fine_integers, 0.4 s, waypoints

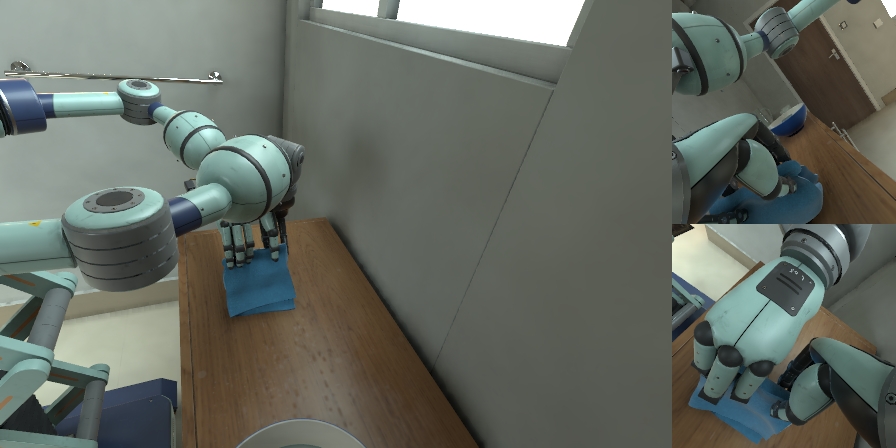R 611 -57 92, -1 -50 -87, 0 87 -50, 10, tips 15 30 125, 21 55 126, 4 55 125, -13 48 122. L 528 -65 95, 0 -49 -87, 0 87 -49, 12, tips 14 -31 125, 22 -58 126, 4 -58 126, -13 -52 122. Camera 473 -627 548, 37 76 -53, 92 -37 11
61120,-5736,9222,-78,-30301,8102,997,1530,2979,12539,2144,5476,12633,379,5475,12545,-1274,4790,12191,52811,-6505,9472,-9,30378,-8000,1204,1372,-3069,12542,2164,-5756,12648,395,-5789,12556,-1323,-5210,12226

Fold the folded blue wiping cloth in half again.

61131,-502,5733,-90,-30360,8085,0,1515,3618,12395,2105,5102,12514,395,5397,12533,-1256,4710,12154,52644,-1368,5821,-3,30415,-8001,52,1556,-3603,12433,2127,-5348,12524,405,-5641,12490,-1200,-5055,12138
